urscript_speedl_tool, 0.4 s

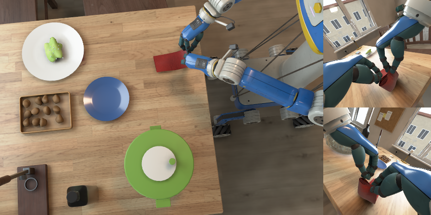R 104 1303 505, -6 94 -33, -91 -19 -38, 0, tips 16 39 125, 21 53 126, 6 52 126. L 109 1303 457, -12 94 31, 97 18 -17, 0, tips 15 -53 122, 23 -58 125, 4 -49 123. Base. Camera 2160, 0 98 21, 100 0 0

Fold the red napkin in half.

speedl(in_tool([-0.002, 0.002, 0.005, 0.00, 0.00, 0.00]), a=5) # right
rq_move(255) # right
set_thumb([0.000, 0.000, 0.000]) # right
set_index([0.000, 0.000, 0.000]) # right
set_middle([0.000, 0.000, 0.000]) # right
speedl(in_tool([-0.002, -0.004, 0.004, 0.00, 0.00, 0.00]), a=5) # left
rq_move(255) # left
set_thumb([-0.009, 0.068, 0.028]) # left
set_index([0.003, -0.040, 0.019]) # left
set_middle([-0.002, -0.018, 0.010]) # left
set_base([0.000, 0.000, 0.000])
